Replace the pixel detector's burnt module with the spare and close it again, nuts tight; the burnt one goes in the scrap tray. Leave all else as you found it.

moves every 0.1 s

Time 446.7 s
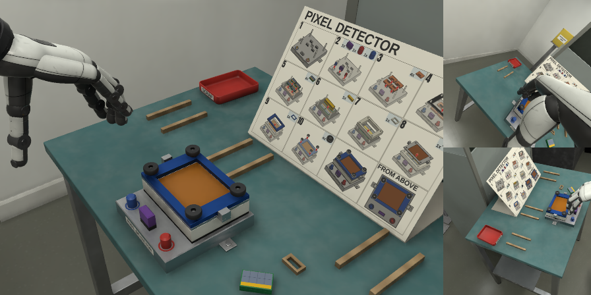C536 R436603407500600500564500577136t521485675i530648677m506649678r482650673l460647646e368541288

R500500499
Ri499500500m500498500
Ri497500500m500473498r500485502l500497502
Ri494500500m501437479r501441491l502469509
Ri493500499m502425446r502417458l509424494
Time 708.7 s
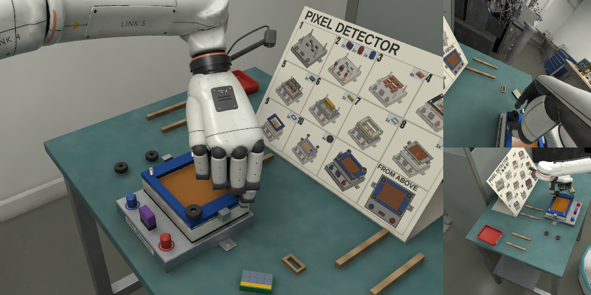C536 R506628401500600501527501404022t521536676i521597678m509562605r486557594l470555584e422546356

R499501499
Rt500505500i500495500
Rt500505500i500495500
Rt500505500i500495500
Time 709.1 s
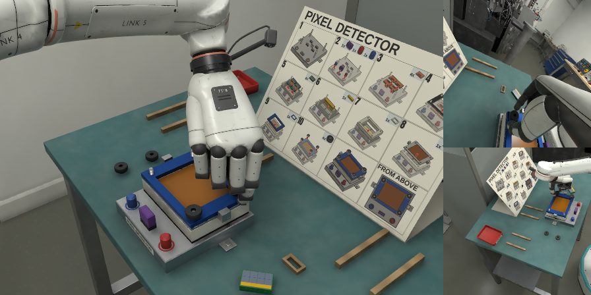C536 R506628401500600501526501404015t521539677i521590678m509562605r486557594l470555584e423546357

Rt500505500i500495500
Rt500506500i500495500
Rt500506500i500499500
R500502499500496500500t501505499i501497499m500500499r500500499
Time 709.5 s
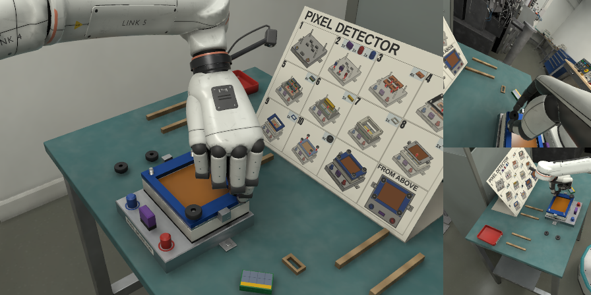C536 R506628401500600501526501404011t521542678i522587679m509562605r486557594l470555584e423546357

R500502499500490500500t501508498i501493498m500500496r500501497l500501497
R499502498499483501500t501511497i502489497m500499495r500500496l501500496
R499501499499475500500m500500495r500500496l501501496
R498501499499470500500t499512497i502489497m500500495r500500496l501501496
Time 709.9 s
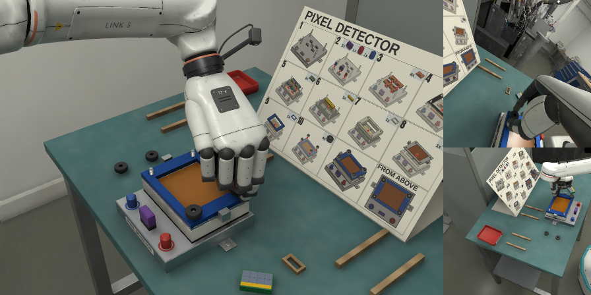C536 R506628402499600501550501413009t523543677i522585678m509561600r486557590l471556580e418544352

R499501498500469500500t498511497m500500496r500500496l500501496
R499500499500469499500m500500496r500501496l500500497
R499500499500468499500t497511497m500500496r500501496l500501497
R499500499500468499500i501490497m500500496r500501496l500501497
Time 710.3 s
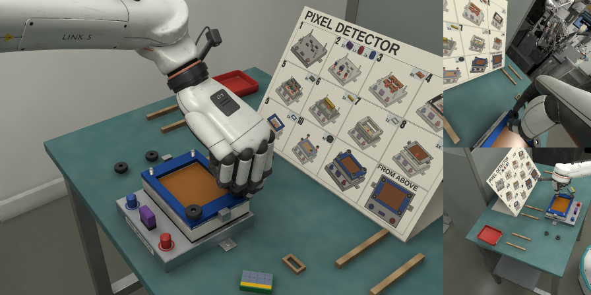C536 R506628402499600500584501445009t523543677i523585678m509562595r486558584l470557576e408541341

R499500499501469500500m500500496r500501496l500501497
R498500498501469500500
R498500498501469499500m500501497r499502498l499501499
R498501497501470499500
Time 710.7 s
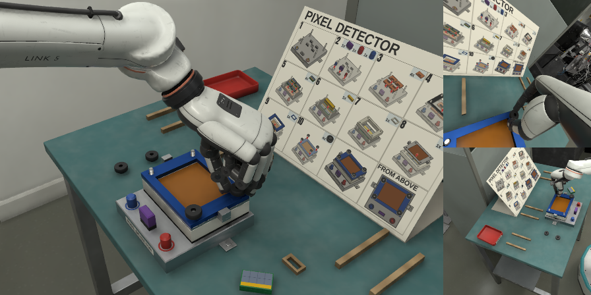C536 R506628402499600499600501490009t523544677i522586678m509562590r486559581l470558573e399540331

R498501497501470500500m500502499r499502499l500501499
R499501497501472500500
R499500498501474500500
R499500498501477500500
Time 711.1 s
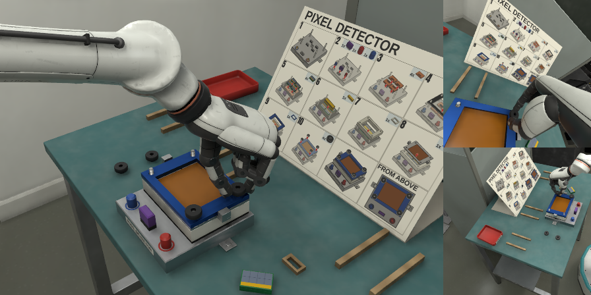C536 R505628402499600499595502532007t523547676i522586678m509564589r485561580l469559572e395540328

R500500498501478500500t497506498i502489497
R500500498501478500500
R500500498501478500500
R500500497501478500500
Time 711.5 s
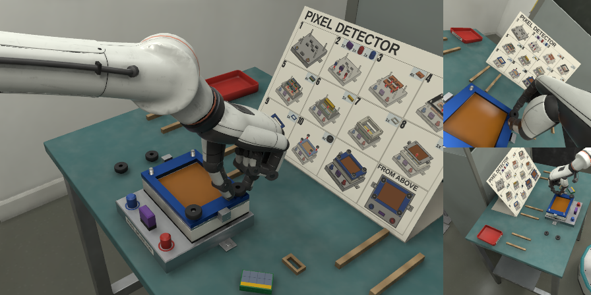C536 R505628402499600499579501562007t522546676i522586678m509564589r485561580l469559572e395540329

R499500497501478500500
R499500498501476500500
R500500498501474501500
R500500498501472501500
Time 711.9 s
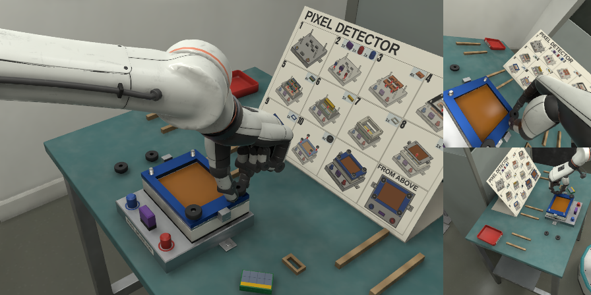C536 R505628402500600499556501583007t521547676i522586678m509564589r485561580l469559572e400540332

R500500498501470501500
R500500498500470501500
R500500498500469501500t501508499r500500499
R500500498500469501500t502506499
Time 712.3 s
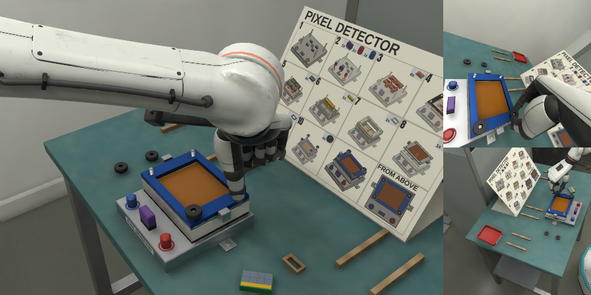C536 R505628402501600499509500600004t520549675i522585678m509564589r485561579l469559572e412541336

R500500498500469501500
R499500499500470502500
R500500499500474502500t501504499
R500500498499481501500
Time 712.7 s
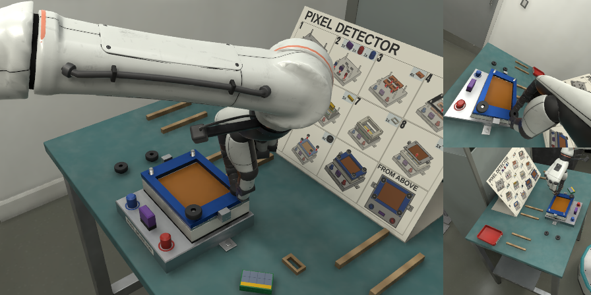C536 R505628402501600500466500594004t521549676i522585678m509564589r485561579l469559572e425544340

R499500498499489501500
Rt500505499
hold
hold
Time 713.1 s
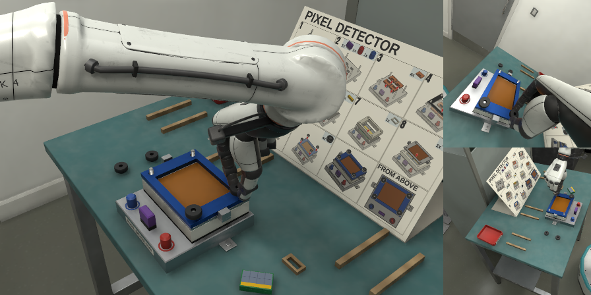C536 R505628402500600500457500590004t521549676i522585678m509564589r485561579l469559572e428545341

R499499499500500500500
hold
hold
hold
R499499499
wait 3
Rt500504499i501492498
Rt500501499i500497499
Rt500499500i500501500
Rt500499500i500501500
Rt500498500i500502500
Rt500497500i500502500
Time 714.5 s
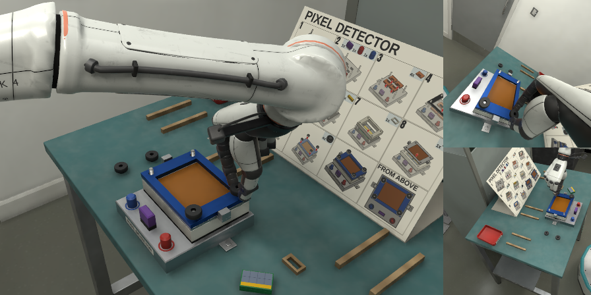C536 R505628402500600500457500590007t520547676i522587678m509564589r485561579l469559572e428545341

Rt501494500i500506499m500499502r500499502l500499502
Rt501491501i500509500m500499508l501496504
Rm500497510r501497508l500499506
Rm500499510r500498506l500499504
